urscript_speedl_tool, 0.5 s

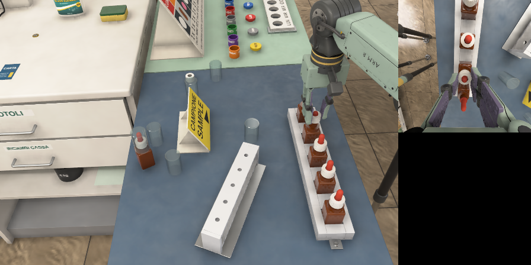R 227 599 637, 0 100 0, -100 0 -5, 25. Base. Camera 715, -6 71 70, 100 8 0

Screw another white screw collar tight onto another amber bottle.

speedl(in_tool([0.001, -0.001, 0.018, 0.00, 0.00, 0.00]), a=5)
rq_move(206)
set_base([0.000, 0.000, 0.000])
